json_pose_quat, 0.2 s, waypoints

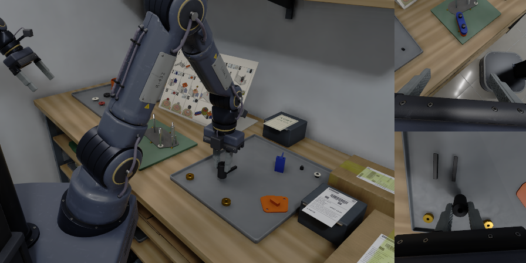R 274 -460 64, 0 0 -100, -57 -82 0, 27. L 538 172 225, -2 -57 -82, -100 4 0, 110. Base. Camera -522 -411 607, 88 3 -47, 3 -100 0
{"right": {"position": [0.274, -0.460, 0.064], "rotation": [0.002, -0.955, 0.297, 0.000], "gripper": 0.027}, "left": {"position": [0.538, 0.172, 0.225], "rotation": [0.217, 0.662, -0.686, 0.209], "gripper": 0.110}, "base": [0.000, 0.000, 0.000]}

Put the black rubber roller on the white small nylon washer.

{"right": {"position": [0.279, -0.455, 0.092], "gripper": 0.014}, "base": [0.000, 0.000, 0.001]}
